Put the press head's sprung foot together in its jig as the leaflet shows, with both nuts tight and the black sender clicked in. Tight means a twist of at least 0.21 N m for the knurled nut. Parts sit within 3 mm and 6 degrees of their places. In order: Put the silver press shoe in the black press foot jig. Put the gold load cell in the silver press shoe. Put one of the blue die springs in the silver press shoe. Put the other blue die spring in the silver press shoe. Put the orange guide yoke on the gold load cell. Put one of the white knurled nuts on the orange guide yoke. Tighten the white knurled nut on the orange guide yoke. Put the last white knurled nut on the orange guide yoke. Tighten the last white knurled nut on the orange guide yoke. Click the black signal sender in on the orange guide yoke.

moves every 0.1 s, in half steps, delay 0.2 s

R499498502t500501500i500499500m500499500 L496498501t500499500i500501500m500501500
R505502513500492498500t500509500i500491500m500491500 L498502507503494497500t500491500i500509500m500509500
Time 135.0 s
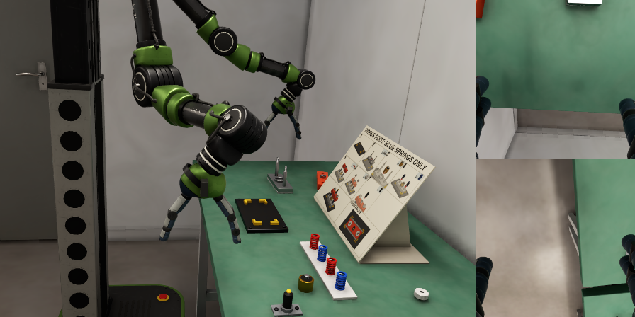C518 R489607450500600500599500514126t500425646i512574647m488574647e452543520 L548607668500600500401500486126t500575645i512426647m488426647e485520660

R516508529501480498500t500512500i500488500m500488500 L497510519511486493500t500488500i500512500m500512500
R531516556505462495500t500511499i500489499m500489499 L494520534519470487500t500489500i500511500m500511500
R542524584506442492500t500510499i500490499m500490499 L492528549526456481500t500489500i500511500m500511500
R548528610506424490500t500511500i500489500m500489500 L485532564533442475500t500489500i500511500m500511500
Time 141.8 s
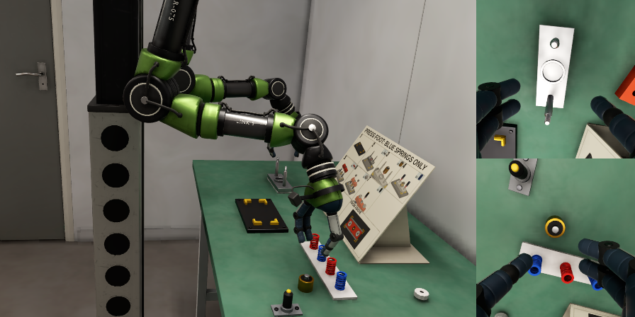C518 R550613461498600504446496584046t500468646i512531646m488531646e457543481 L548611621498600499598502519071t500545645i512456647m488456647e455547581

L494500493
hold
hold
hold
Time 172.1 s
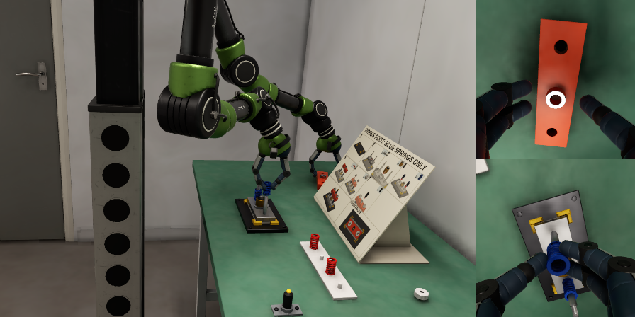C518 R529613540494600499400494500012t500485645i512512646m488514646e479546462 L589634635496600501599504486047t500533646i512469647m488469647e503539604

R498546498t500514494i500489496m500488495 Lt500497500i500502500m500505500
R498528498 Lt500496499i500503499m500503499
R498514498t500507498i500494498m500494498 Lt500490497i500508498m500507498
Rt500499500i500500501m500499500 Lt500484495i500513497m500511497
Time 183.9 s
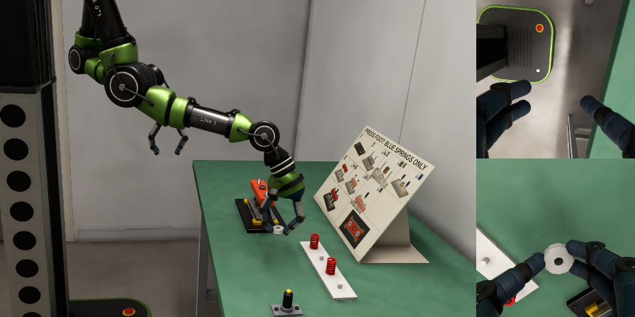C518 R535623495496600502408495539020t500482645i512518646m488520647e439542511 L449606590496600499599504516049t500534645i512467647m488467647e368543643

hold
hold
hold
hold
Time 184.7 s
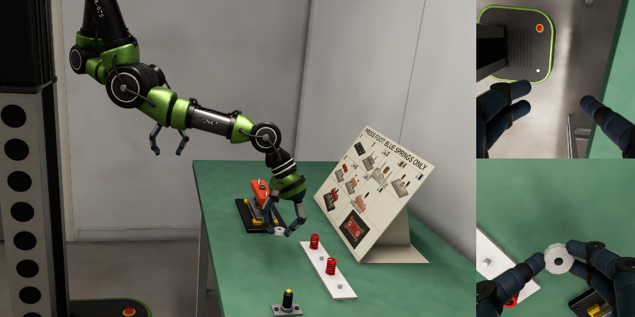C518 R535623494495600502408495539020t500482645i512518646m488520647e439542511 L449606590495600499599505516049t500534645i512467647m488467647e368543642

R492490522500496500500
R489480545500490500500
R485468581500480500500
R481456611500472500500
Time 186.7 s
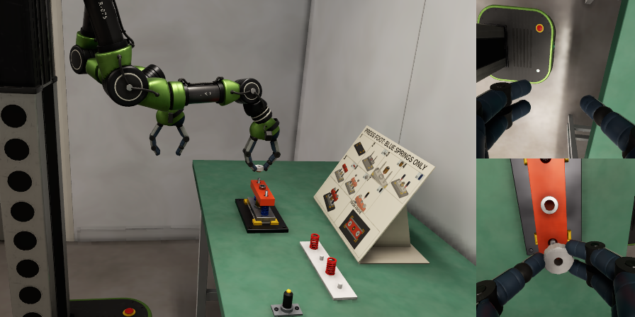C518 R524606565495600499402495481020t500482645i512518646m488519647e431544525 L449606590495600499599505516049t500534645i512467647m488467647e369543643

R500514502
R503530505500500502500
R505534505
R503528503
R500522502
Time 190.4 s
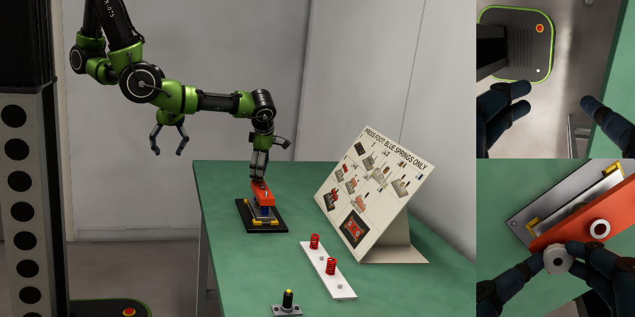C518 R524615566496600494458493409020t500482645i512518646m488519646e439542525 L449606590495600499599505516049t500534645i512467647m488467647e369543643

R498502500500536498500t500497500i500503500m500503500
R498500500t500496500i500504500m500503500
R498498500500504498500t500493500i500507500m500506500
R498498500i500507500m500505500
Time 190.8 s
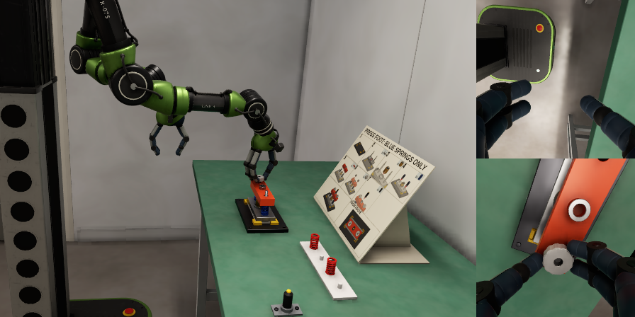C518 R524615566495600497420494440025t500479645i512520646m488522647e434544525 L449606590495600499599505516049t500534645i512467647m488467647e369543643

Ri500504500m500503500
R498498500500498500500
R498498498500476500500
R498498498500446500500
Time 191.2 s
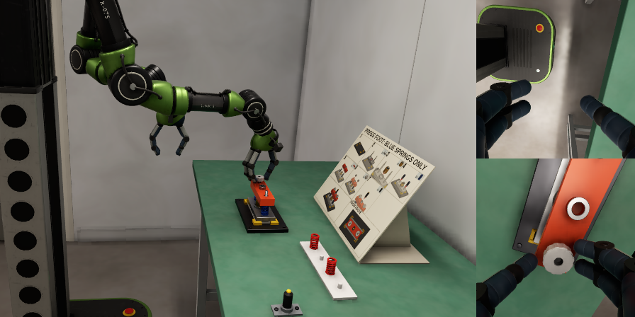C518 R524615566495600497419495441037t500473645i512527646m488527647e434544525 L449606590495600499599505516049t500534645i512467647m488467647e369543643

R496498499500412500500
R498496498500386500500
R498496500500368500500
R498494500502360500500
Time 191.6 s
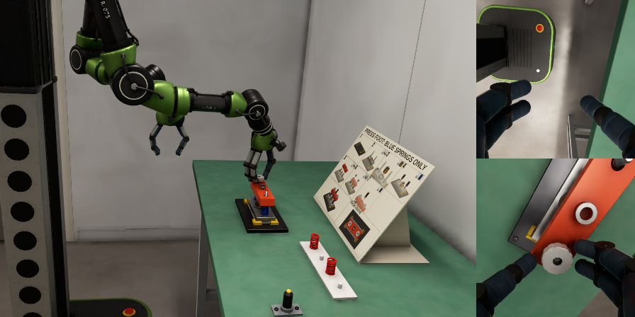C518 R524615566496600495438494421038t500472645i512527646m488527647e435543525 L449606590495600499599505516049t500534645i512467647m488467647e368543643

R498496500502356502500
R498496498502356502500
R498496498502356502500
R495496497500356502500
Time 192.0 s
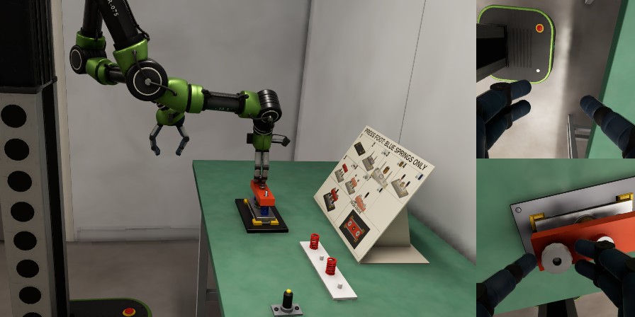C518 R524615566502600494527494404038t500472645i512527646m488527647e449538528 L449606590495600499599505516049t500534645i512467647m488467647e369543643

R495496497498354502500
R495496497498354502500
R497496497498356502500
R497498497498356502500
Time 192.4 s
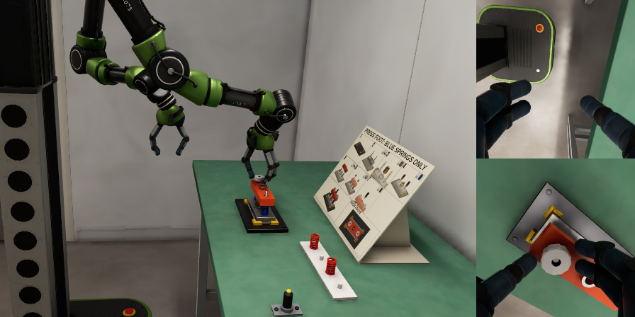C518 R524615566506600498587494450038t500472645i512527646m488527647e458532532 L449606590495600499599505516049t500534645i512467647m488467647e368543643

R497498497496356501500
R497498497496356501500
R499498496498356498500
R499498496498354498500
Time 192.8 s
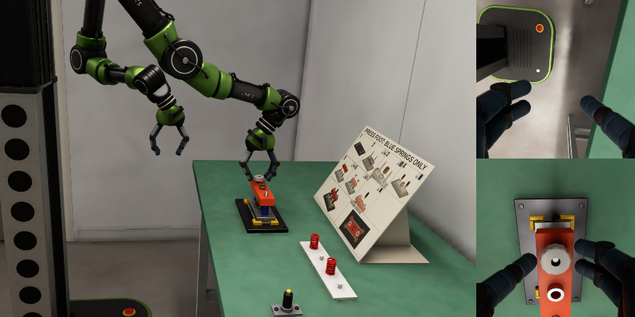C518 R524615566505600503593494535038t500472645i512527646m488527647e463527538 L449606590495600499599505516049t500534645i512467647m488467647e368543643

R499498496498354498500
R501498496498354498500
R502498498497356497500
R502498498497356497500
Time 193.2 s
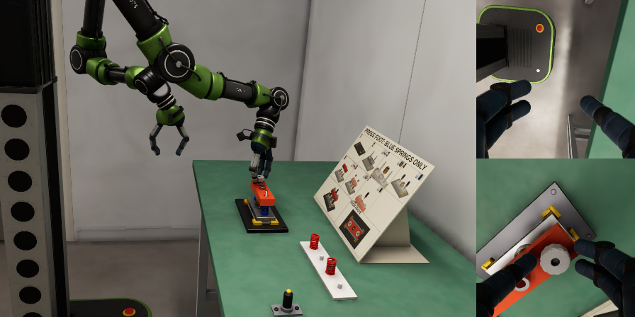C518 R524615566501600506532494595038t500472645i512527646m488527647e456531540 L449606590495600499599505516049t500534645i512467647m488467647e368543643

R500498498499354496500
R502498498500354498500
R502500498502356498500
R502500500501360496500m500499500
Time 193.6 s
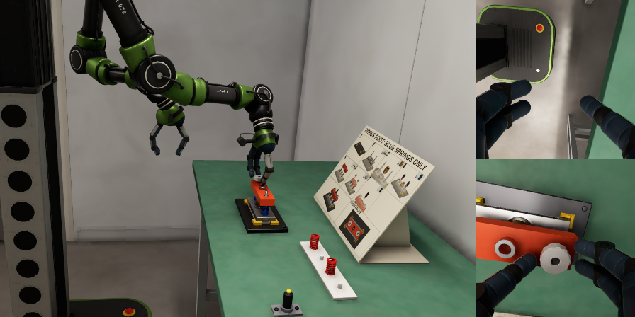C518 R524615566495600505447494584038t500472645i512527646m488527647e444538536 L449606590495600499599505516049t500534645i512467647m488467647e368543643

R502500500503372495500t500505500i500496500m500495500
R502500502503390495500
R502498502503424495500i500496500m500495500
R502498500501460496500t500505500i500496500m500495500
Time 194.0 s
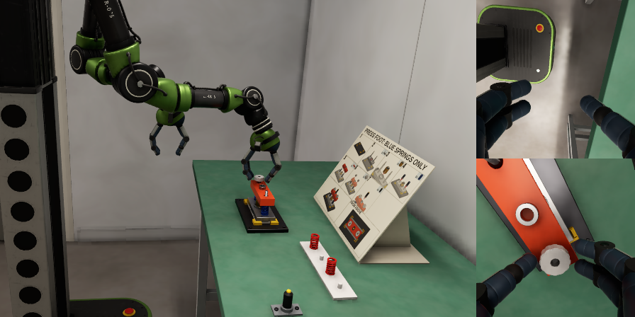C518 R524615566493600500401493515036t500473645i512526646m488526647e435543529 L449606590495600499599505516049t500534645i512467647m488467647e368543643

Ri500496500m500495500
Rt500504500i500496500m500495500
Rt500499500i500496500m500500499
Rt500499500i500496500m500500499
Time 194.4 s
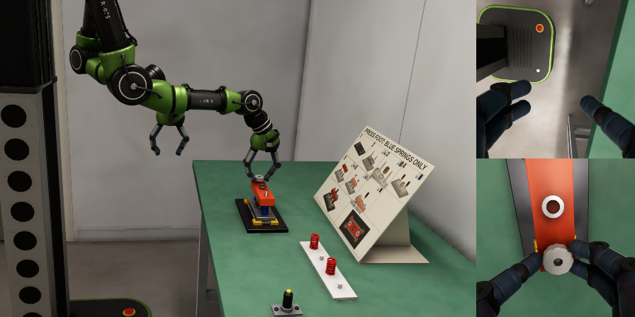C518 R525615566495600498402495481025t500479645i512521646m488520647e433544527 L449606590495600499599505516049t500534645i512467647m488467647e369543642

Rt500505498i500498499m500495498
R498498500500506500500t500512496i500495498m500491498
R498500500500532500500t500513496i500493498m500490498
R498500498500562500500i500493498
R496500499500596500500m500490497
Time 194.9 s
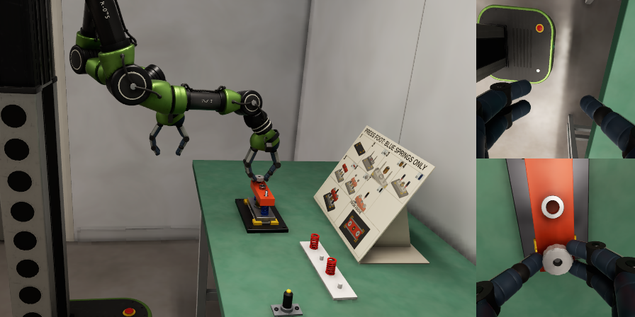C518 R524615566495600499402495482022t500480645i512519646m488519646e433544526 L449606590495600499599505516049t500534645i512467647m488467647e369543643

R496500499500620500500t500513495i500491497m500488496
R496500499500636500500t500515495i500491497m500487496
R496500499498644500500t500516494i500490497
R496498499498646500500
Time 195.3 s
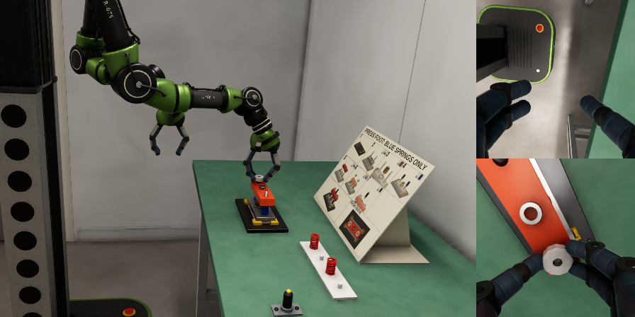C518 R524615565494600502405494531021t500480645i512518646m488518647e436543530 L449606590495600499599505516049t500534645i512467647m488467647e369543643

R496498499498646500500i500491497
R496498501498644500500
R496498501498644500500
R496498501498646502500
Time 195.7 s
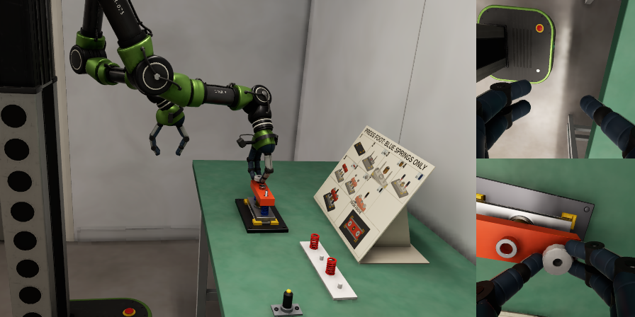C518 R524615565498600506463494593020t500481645i512518646m488518647e446537536 L449606590495600499599505516049t500534645i512467647m488467647e369543643

R498498500498646502500
R498498500498646502500
R498498502500646502500
R498498502500646502500
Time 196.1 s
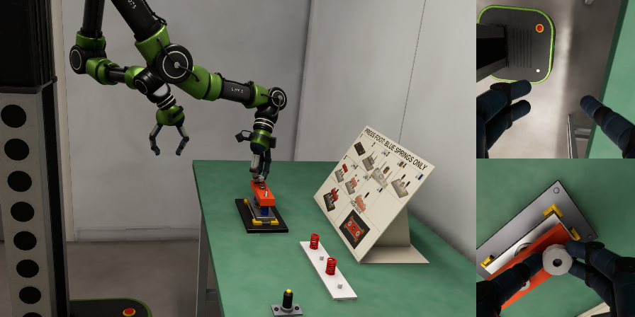C518 R524615565503600505549494587020t500481645i512518646m488518647e458530540 L449606590495600499599505516049t500534645i512467647m488467647e368543643

R498498500502646502500
R500498500502644502500
R500498500502646502500
R500500502502646500500
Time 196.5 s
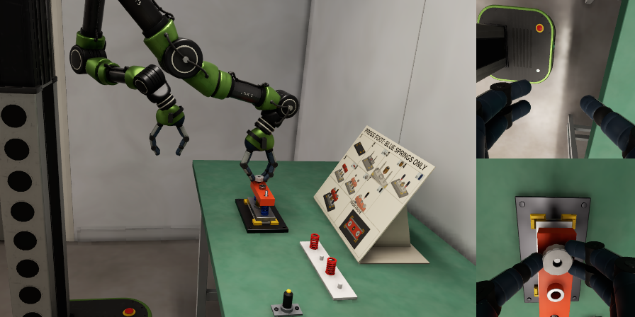C518 R523615566506600500598494517020t500480645i512518646m488518647e463527538 L449606590495600499599505516049t500534645i512467647m488467647e368543643

R500500500502646500500
R500498500502646500500
R500498500502646500500
R502500498502646500500
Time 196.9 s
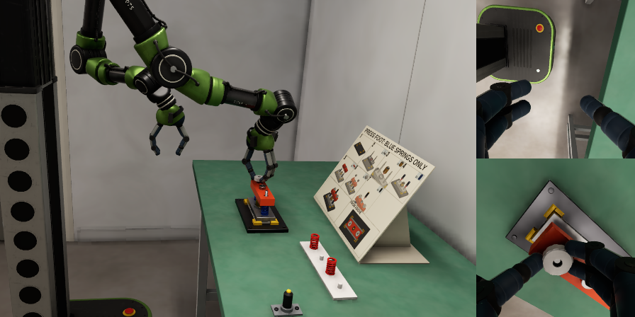C518 R524615566504600495576494435020t500481645i512518646m488518647e456533531 L449606590495600499599505516049t500534645i512467647m488467647e368543643

R500500498503646497500
R500500498502644498500
R500498498501640496500t500513495i500493497m500490496
R500498498501624496500t500505499i500497499m500496499
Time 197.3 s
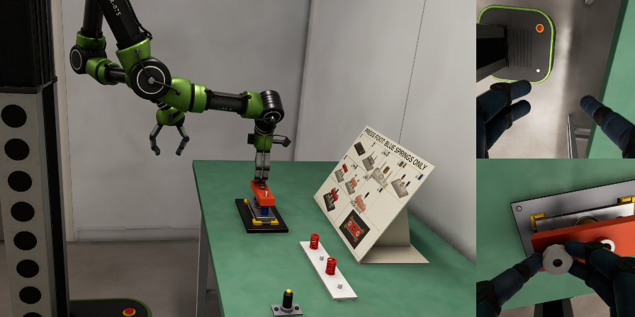C518 R524615566499600493498493400020t500481645i512518646m488518647e444540526 L449606590495600499599505516049t500534645i512467647m488467647e368543643

R500498498501602496500t500499500i500501500m500501500
R500498500501566496500t500498500i500502500m500502500
Rt500497500i500503500m500503500
Rt500496500i500504500m500504500
